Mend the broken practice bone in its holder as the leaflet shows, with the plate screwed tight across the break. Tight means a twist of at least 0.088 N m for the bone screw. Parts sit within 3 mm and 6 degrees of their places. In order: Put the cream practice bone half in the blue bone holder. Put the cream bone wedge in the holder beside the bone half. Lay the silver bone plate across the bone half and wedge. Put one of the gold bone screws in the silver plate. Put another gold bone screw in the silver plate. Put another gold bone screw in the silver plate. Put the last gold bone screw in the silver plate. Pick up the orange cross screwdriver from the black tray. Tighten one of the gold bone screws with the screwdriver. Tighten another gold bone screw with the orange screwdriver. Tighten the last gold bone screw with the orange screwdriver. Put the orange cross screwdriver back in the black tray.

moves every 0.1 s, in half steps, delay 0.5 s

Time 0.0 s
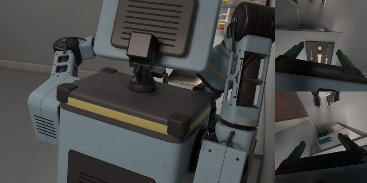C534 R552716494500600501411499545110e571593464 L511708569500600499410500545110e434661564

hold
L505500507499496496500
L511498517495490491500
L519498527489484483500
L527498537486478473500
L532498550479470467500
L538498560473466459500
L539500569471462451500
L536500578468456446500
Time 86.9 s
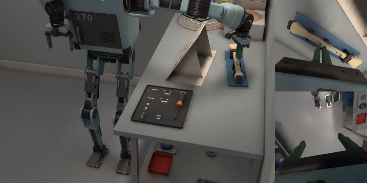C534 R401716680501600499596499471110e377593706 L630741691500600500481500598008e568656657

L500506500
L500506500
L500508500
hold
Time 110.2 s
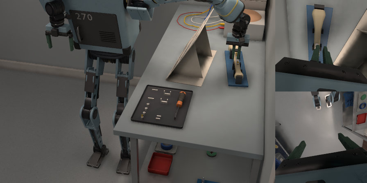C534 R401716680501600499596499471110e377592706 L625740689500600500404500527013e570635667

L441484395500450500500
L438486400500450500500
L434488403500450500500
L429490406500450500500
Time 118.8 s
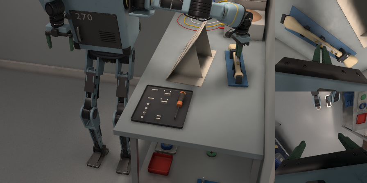C534 R401716680501600499596499471110e377592706 L631740697500600500476500597008e569657659

L500512500
L500510500
L500508500
L500508500
L500508500
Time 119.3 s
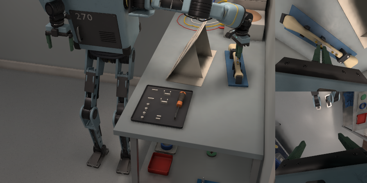C534 R401716680501600499596499471110e377592706 L631742697500600500475500597008e570657660

L500508500
L500506500
hold
hold
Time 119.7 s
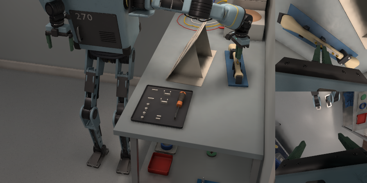C534 R401716680501600499596499471110e377592706 L631744697500600500475500597008e570658660

hold
L500504500
L500508500
L500508500
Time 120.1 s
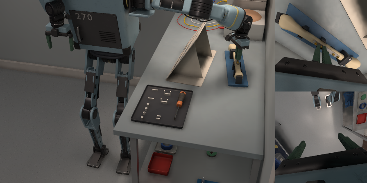C534 R401716680501600499596499471110e377592706 L631745697500600500475500597008e570658660

L500508500500508500500
L500504500500548500500
L500500498500592502500
L500500498500610502500
L500500498498612502500
L500500500498612500500
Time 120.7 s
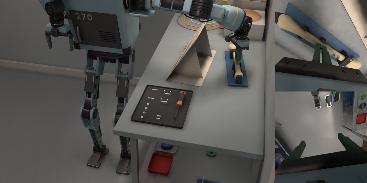C534 R401716680501600499596499471110e377592706 L631747697500600500476500597008e571658661

L500500500498614500500
L500500500500612500500
L500500500500612502500
L500500500500612502500
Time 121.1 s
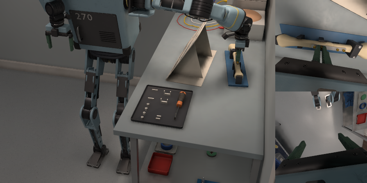C534 R401716680501600499596499471110e377592706 L631747697500600501542500591008e571657662

L500500500500614500500
L500500500500612500500
L500500500500612500500
L500500500500614500500
